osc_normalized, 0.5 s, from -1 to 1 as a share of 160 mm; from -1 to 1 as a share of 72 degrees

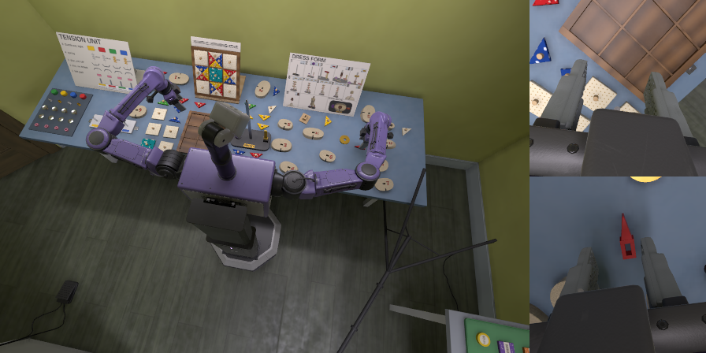R 478 -591 75, 0 5 -100, 100 0 0, 44. L 440 355 243, 13 -22 -97, -86 -52 0, 58. Base. Camera -281 -205 1331, 35 7 -93, 18 -98 -1

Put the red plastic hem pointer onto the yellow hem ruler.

[0.014, -0.095, -0.017, -0.005, 0.004, -0.001, 0.06, 0.000, 0.000, 0.000, 0.000, 0.000, 0.000, -0.24, 0.000, 0.000, 0.000]
